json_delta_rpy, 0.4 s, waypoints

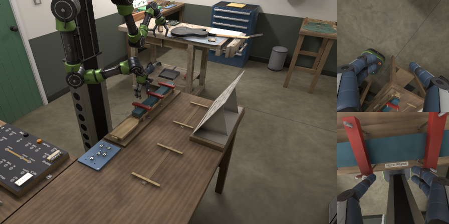R 336 36 984, 0 -1 -100, -1 -100 1, 77, tips 0 -46 146, 12 48 147, -12 48 147. L 79 700 1147, 0 0 -100, 87 50 0, 71, tips 0 45 145, 12 -43 146, -12 -44 146. Base. Camera 1129 -1088 1787, -39 72 -57, 88 48 2

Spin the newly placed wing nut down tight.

{"right": {"position": {"x": -11.4, "y": 6.9, "z": -0.6}, "rotation": {"roll": -0.1, "pitch": 0.1, "yaw": 0.3}, "thumb": {"thumb_x": 0.0, "thumb_y": -0.5, "thumb_z": -0.6}, "index": {"index_x": 0.0, "index_y": -0.7, "index_z": -0.6}, "middle": {"middle_x": 0.0, "middle_y": -0.1, "middle_z": 0.1}}, "left": {"position": {"x": -0.2, "y": 0.8, "z": -0.4}, "rotation": {"roll": 0.1, "pitch": 0.0, "yaw": 0.0}, "thumb": {"thumb_x": 0.0, "thumb_y": 0.5, "thumb_z": -0.5}, "index": {"index_x": 0.0, "index_y": -0.3, "index_z": 0.0}, "middle": {"middle_x": 0.0, "middle_y": 0.4, "middle_z": 0.0}}, "base": {"forward": -0.7, "left": 0.6, "turn_left": 0.0}}
